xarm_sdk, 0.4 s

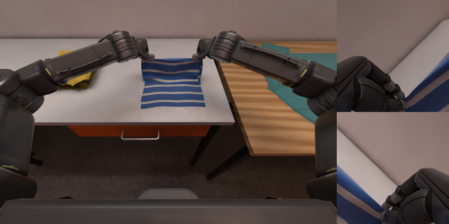R 655 -134 942, 38 5 -92, 92 10 38, 0, tips 14 32 104, 19 44 106, 4 44 106, -10 38 102, -24 40 92. L 656 100 941, 38 -5 -92, -92 12 -38, 0, tips 14 -31 105, 19 -42 105, 4 -45 107, -11 -38 102, -23 -40 92. Base. Head 0 54. Camera 127 0 1271, 58 0 -82, 0 -100 0
right.set_servo_cartesian([654.9, -134.4, 941.6, 157.4, -0.2, 96.4])
right.set_gripper_position(0)
right.move_thumb(13.6, 32.4, 104.5)
right.move_index(18.8, 43.5, 105.8)
right.move_middle(3.7, 43.5, 105.8)
right.move_ring(-10.3, 37.9, 102.1)
right.move_little(-23.7, 40.3, 92.0)
left.set_servo_cartesian([656.4, 100.2, 941.2, -157.4, 0.1, -97.5])
left.set_gripper_position(0)
left.move_thumb(13.9, -31.1, 104.8)
left.move_index(19.3, -41.8, 105.3)
left.move_middle(4.1, -44.8, 106.7)
left.move_ring(-10.8, -38.1, 101.9)
left.move_little(-23.5, -40.1, 91.9)
base.move(0.0, 0.0, 0.0)
head.move(0.1, 54.4)

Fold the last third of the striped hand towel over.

right.set_servo_cartesian([616.6, -134.8, 963.7, 150.7, -0.3, 96.2])
right.move_thumb(14.7, 47.9, 98.1)
right.move_index(16.9, 33.0, 101.5)
right.move_middle(3.9, 38.4, 103.2)
right.move_ring(-10.3, 37.8, 102.1)
right.move_little(-23.6, 40.2, 92.0)
left.set_servo_cartesian([618.7, 100.6, 963.1, -151.0, 0.0, -97.3])
left.move_thumb(14.7, -47.5, 97.9)
left.move_index(17.1, -32.7, 101.4)
left.move_middle(4.2, -37.2, 102.8)
left.move_ring(-10.6, -38.4, 102.6)
left.move_little(-23.4, -40.0, 91.9)
